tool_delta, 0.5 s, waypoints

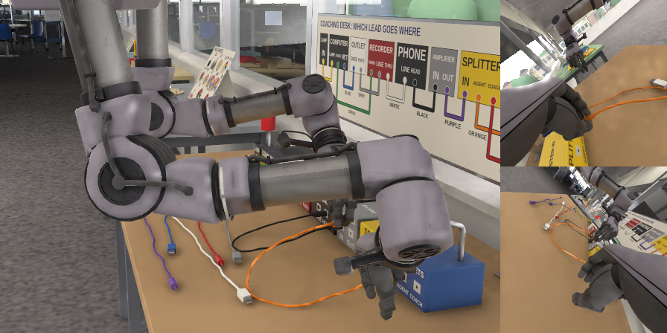R 180 396 779, 16 96 24, -13 -22 97, 29, tips 15 25 125, 22 69 126, 5 69 126, -11 40 66, -27 38 59. L 159 380 1062, 6 97 -22, -24 23 94, 6, tips 15 -36 124, 21 -58 125, 5 -57 125, -12 -43 56, -28 -40 51. Base. Camera 1291, 0 26 97, 100 0 0

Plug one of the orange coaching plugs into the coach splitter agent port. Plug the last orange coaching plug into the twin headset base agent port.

Rt500500500i500500500m500500500r500500501l500500500 L493509543499493505494t503478491i499513495m500510495r500500500l500501500 B500500500
